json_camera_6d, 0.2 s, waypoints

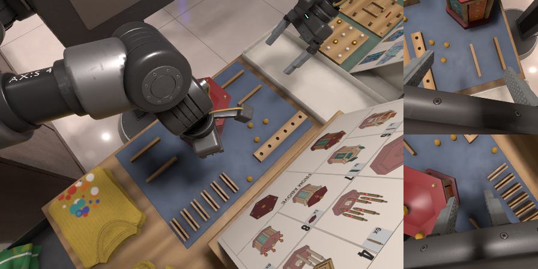R 30 11 501, 29 27 92, 26 90 -35, 42. L 216 -221 591, -49 53 69, -26 -85 47, 110. Base. Camera 703, -1 -36 -93
{"right": {"position": [0.030, 0.011, 0.501], "rotation": [0.922, -0.338, -0.190, 0.258, 0.900, -0.351], "gripper": 0.042}, "left": {"position": [0.216, -0.221, 0.591], "rotation": [-0.831, -0.054, -0.554, -0.256, -0.846, 0.467], "gripper": 0.110}, "base": [0.000, 0.000, 0.000]}

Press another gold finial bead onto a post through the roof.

{"right": {"position": [0.044, 0.020, 0.500], "rotation": [0.942, -0.216, -0.255, 0.113, 0.924, -0.367], "gripper": 0.045}, "left": {"position": [0.215, -0.221, 0.591], "rotation": [-0.831, -0.054, -0.554, -0.256, -0.846, 0.467], "gripper": 0.110}, "base": [0.000, 0.000, 0.000]}
